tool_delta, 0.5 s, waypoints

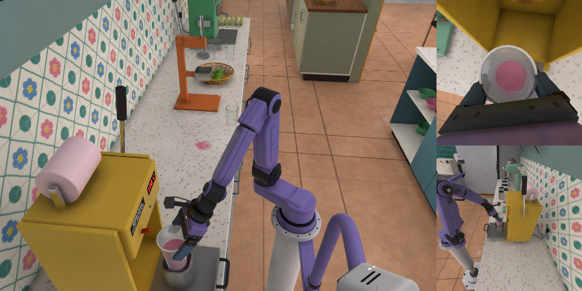R -124 787 530, -52 84 -13, -25 0 97, 83. Camera 995, 0 63 78, 100 0 0

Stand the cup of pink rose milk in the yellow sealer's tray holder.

R469500545500500500493
